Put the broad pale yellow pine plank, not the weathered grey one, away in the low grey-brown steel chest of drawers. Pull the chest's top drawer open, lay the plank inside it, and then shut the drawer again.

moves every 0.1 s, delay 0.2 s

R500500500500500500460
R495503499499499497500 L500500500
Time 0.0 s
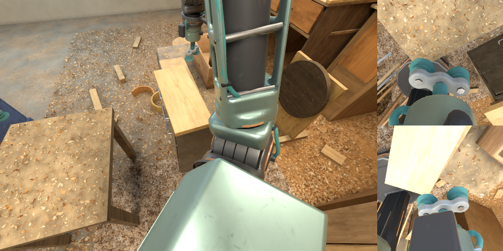C555 R502581384500600500551500586040e509489313 L378577305500600501551499586040e425516238

R487507499498497493500
R478512499498495489500
R471517498497493486500
R468519498496493484500
R468520499496493483500
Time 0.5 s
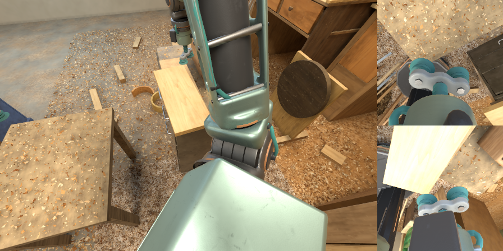C555 R494586384516599497545496589000e496494315 L378577305500600501551499586040e425516238

R469521499497492482500
R470522499497492482500
R471523498497493483500
R472525499497493483500
R473527499497492483500
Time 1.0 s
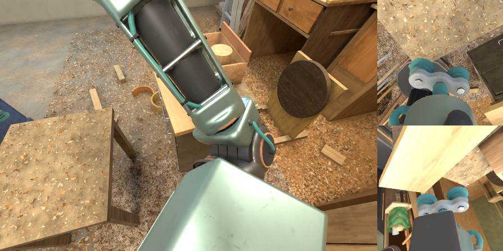C555 R476599383550586495528489596000e471510316 L378577305500600501551499586040e425516238

R475528499497492483500
R477530498497492483500
R479532498498492483500
R482534498498492483500
R485535498498491483500
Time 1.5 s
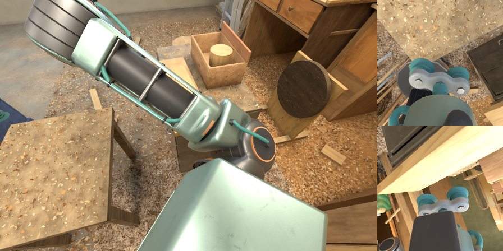C555 R464615382576565501509489599000e452534316 L378577305500600501551499586040e425516238

R489537498498491483500
R492538496499492483500
R497539495499492483500
R503540495498493483500
R508541494498494482500
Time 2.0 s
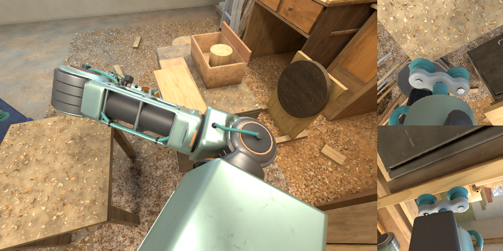C555 R459634380591541510492491599000e441565312 L378577305500600501551499586040e425516238

R512541493498494482500
R514539492496494483500
R516537491495495484500
R519527495497496488500
R522514500499498493500
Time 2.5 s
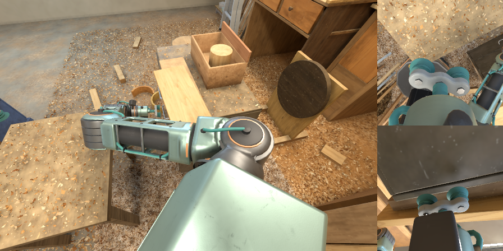C555 R466655377598511519481502598000e443594308 L378577305500600501551499586040e425516238

R520504503
R517500503500500499500
R510499503
hold
R500500500
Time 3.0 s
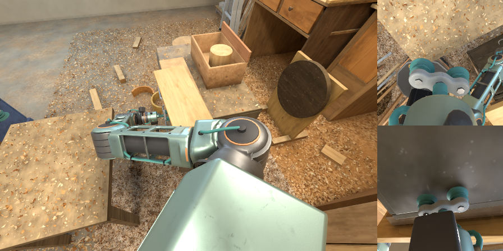C555 R475659377598504520479505598000e444600307 L378577305500600501551499586040e425516238

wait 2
R500499500
R503499501
hold
R503499501
hold
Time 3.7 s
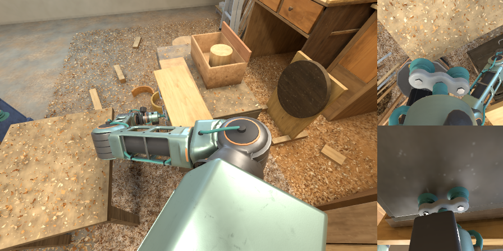C555 R476659378598504521479505598000e444600307 L378577305500600501551499586040e425516238

hold
R501499500
R493499499500499501500
R482499496500498500500
R469499493500497500500
R463499492500495501500
R461499492499494502500
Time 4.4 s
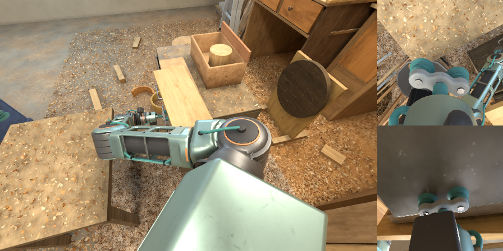C555 R469659376598504521479505598000e444601307 L378577305500600501551500586040e425516238

R460499492499494503500
R461500492498493505500
R463500493498492507500
R469500495497493508500
R477500497497495507500
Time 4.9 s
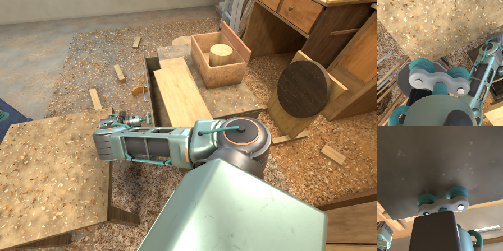C555 R449659371595508529470504595000e444602307 L378577305500600501551499586040e425516238

R487500499
R495500501498497503500
hold
hold
R495499500499496502530
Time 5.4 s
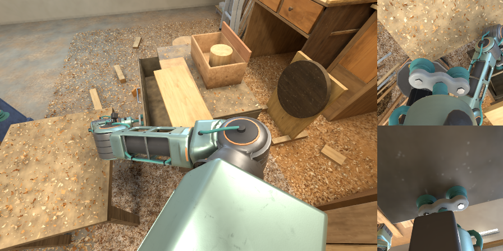C555 R444659370594511532467504594000e444602307 L378577305500600501551499586040e425516238

R491496500
R489486502499498506500
R490473506499501510500
R494464507498504514500
R497463507498506516500
R504475502499507518500
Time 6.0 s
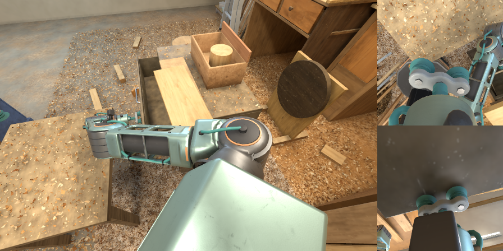C555 R439652371593520532467501595040e441590306 L378577305500600501551499586040e425516238

R510490496500507518500
R513497494501507518500
R513499494501508518500
R512499494501508517500
R512499495501508517500
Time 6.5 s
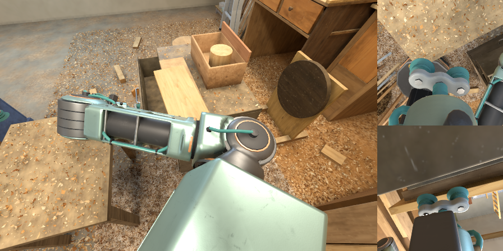C555 R444643370583553519483492598040e440564307 L378577305500600501551499586040e425516238

R512500496502508518500
R511500496501508518500
R511501497501508517500
R510501497501508517500
R510501497500509518500
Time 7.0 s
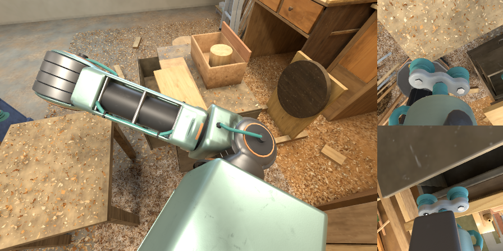C555 R449643368566574510499487599040e446545313 L378577305500600501551499586040e425516238

R510501497500509517500
R510501498500509517500
R509502499500509517500
R508508498500508515500
R506516499500506511500
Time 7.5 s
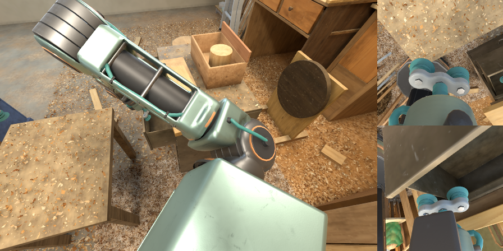C555 R455644367540592502520489597040e457530322 L378577305500600501551499586040e425516238

R501528500500504506500
R493535499501503503500
R478525495502504505500
R464510490503506507500
R454501489504506508500
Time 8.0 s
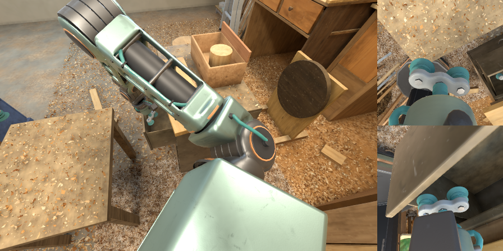C555 R453657365525597500532492594040e457536329 L378577305500600501551500586040e425516237

R455500489504506507500
R460499491503505506500
R470499493501504505500
R483499496
hold
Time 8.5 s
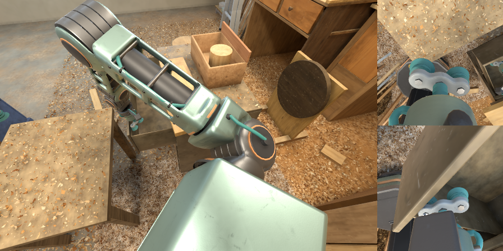C555 R433658360514599503542491591040e455538326 L378577305500600501551499586040e425516238

hold
hold
R503488503501501500500
R508476506501502501500
R516466510500504501500
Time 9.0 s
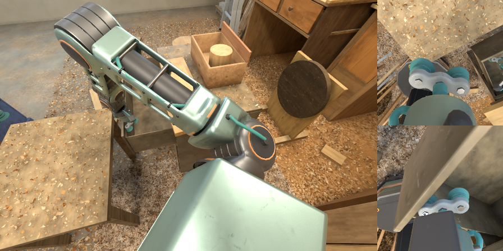C555 R431656360513599503543492590040e455536326 L378577305500600501551499586040e425516238

R523461514500505500500
R530462518500506500500
R535466519500508500500
R538469519500508500500
R539470519500507501500
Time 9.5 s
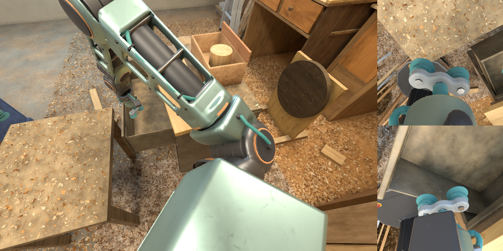C555 R444637368511599503552492585040e467520328 L378577305500600501551499586040e425516238

R540472520500508502500
R541475520500508502500
R543479520499507503500
R545482519499507504500
R546484519500507504500
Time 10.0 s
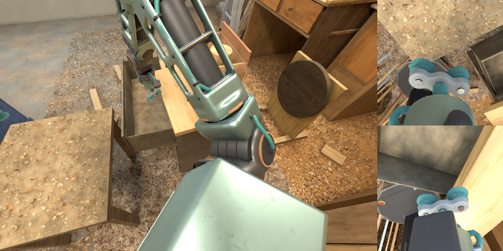C555 R466622379507600501564495577040e484508332 L378577305500600501551499586040e425516238

R544487518500507504500
R536490515500506503500
R526494511500504502500
R513497505500502501500
R504499501
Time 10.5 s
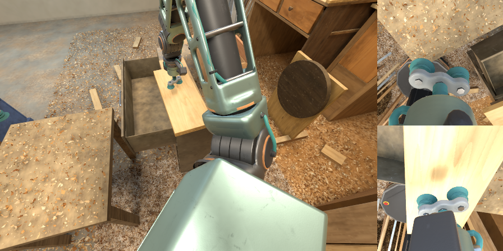C555 R486616388500600500572500569040e500503336 L378577305500600501551499586040e425516238

hold
hold
R500512500500500500460
R500525500
R500529501
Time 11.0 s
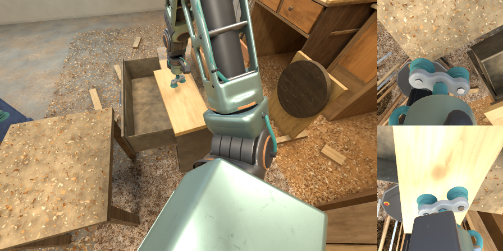C555 R487617389500600500573500568040e500504338 L378577305500600501551499586040e425516238

R500525501
R500519500
R500514499
R500508499
R500504499
